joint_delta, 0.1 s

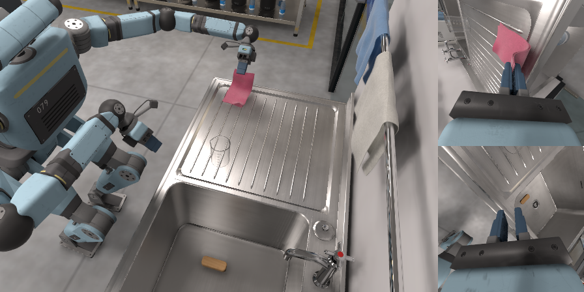R joints 98 33 -92 121 -121 81 27, 547 -79 1035, 61 11 -79, 74 -45 50, 17. L joints 75 55 -73 59 131 -88 2, 699 483 961, 0 -78 -63, 0 63 -78, 3. Torso joints 217. Camera 944 -663 1831, -19 62 -76, 96 29 0

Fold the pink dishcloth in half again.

R499500499500498499501500 L537503472553415517558497 T501
